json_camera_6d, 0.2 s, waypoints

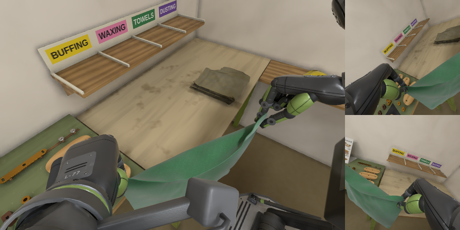R 193 10 365, -35 67 65, -58 -70 41, 0, tips 15 39 125, 17 51 125, 6 45 63, -10 43 56, -22 42 51. L -84 101 276, 1 53 85, 36 79 -49, 0, tips 14 -37 125, 17 -49 125, 6 -45 63, -10 -43 56, -22 -42 51. Base. Camera 664, 0 -68 -73
{"right": {"position": [0.193, 0.010, 0.365], "rotation": [-0.734, 0.233, -0.638, -0.582, -0.701, 0.413], "gripper": 0.000, "thumb": [0.015, 0.039, 0.125], "index": [0.017, 0.051, 0.125], "middle": [0.006, 0.045, 0.063], "ring": [-0.010, 0.043, 0.056], "little": [-0.022, 0.042, 0.051]}, "left": {"position": [-0.084, 0.101, 0.276], "rotation": [0.933, -0.310, 0.182, 0.360, 0.791, -0.495], "gripper": 0.000, "thumb": [0.014, -0.037, 0.125], "index": [0.017, -0.049, 0.125], "middle": [0.006, -0.045, 0.063], "ring": [-0.010, -0.043, 0.056], "little": [-0.022, -0.042, 0.051]}, "base": [0.000, 0.000, 0.000]}

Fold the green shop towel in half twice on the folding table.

{"right": {"position": [0.193, 0.009, 0.365], "rotation": [-0.734, 0.233, -0.638, -0.582, -0.701, 0.413], "gripper": 0.000, "thumb": [0.017, 0.055, 0.120], "index": [0.019, 0.038, 0.121], "middle": [0.006, 0.045, 0.063], "ring": [-0.011, 0.043, 0.056], "little": [-0.021, 0.042, 0.051]}, "left": {"position": [-0.084, 0.101, 0.276], "rotation": [0.933, -0.311, 0.182, 0.360, 0.791, -0.495], "gripper": 0.000, "thumb": [0.016, -0.055, 0.120], "index": [0.019, -0.037, 0.119], "middle": [0.006, -0.045, 0.064], "ring": [-0.011, -0.043, 0.056], "little": [-0.021, -0.042, 0.051]}, "base": [0.000, 0.000, 0.000]}
